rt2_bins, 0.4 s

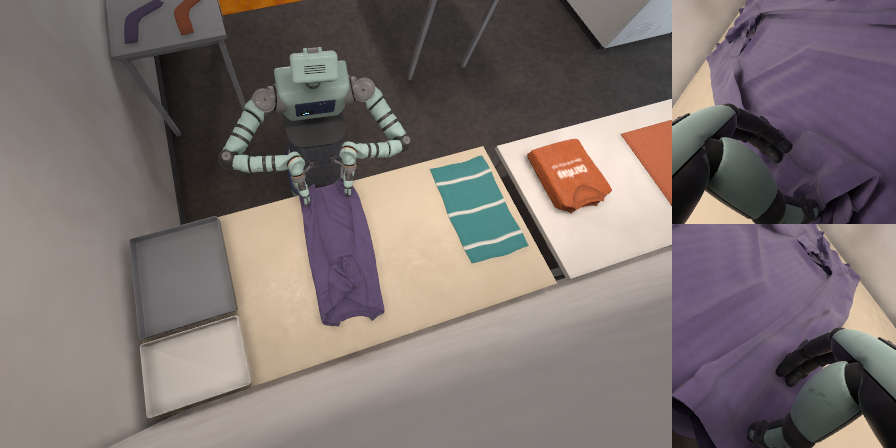R 510 -111 16, 0 0 -100, 99 13 0, 45, tips 12 11 104, 18 69 105, 4 69 105. L 496 92 17, 0 0 -100, -100 9 0, 46, tips 12 -10 104, 18 -68 105, 3 -68 105. Base. Camera 1168 -118 1430, -33 8 -94, 18 98 3

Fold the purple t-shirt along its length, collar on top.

0 128 128 127 128 128 128 161 129 139 127 128 122 128 128 125 127 129 128 127 128 128 128 164 129 117 126 128 135 127 128 132 127 128 128 128
